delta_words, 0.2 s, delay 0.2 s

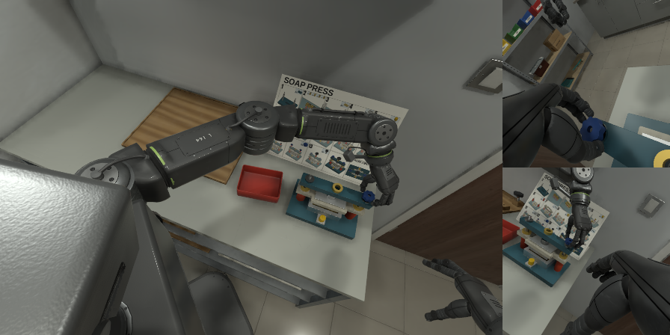R 375 503 51, -21 96 19, 31 -12 94, 81, tips 13 -10 103, 18 89 104, 3 90 105, -11 90 102, -24 88 86. L 359 579 295, 0 100 0, -55 0 84, 33, tips 13 -17 104, 21 -62 105, 5 -63 105, -8 -33 50, -18 -33 45. Base. Camera 753, 3 83 55, 100 -4 0

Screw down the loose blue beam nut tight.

R right 0t500500500 L right 0 tipaway 0 open 12t500506500i499494500m500495500r500499505l500500503 B500500500
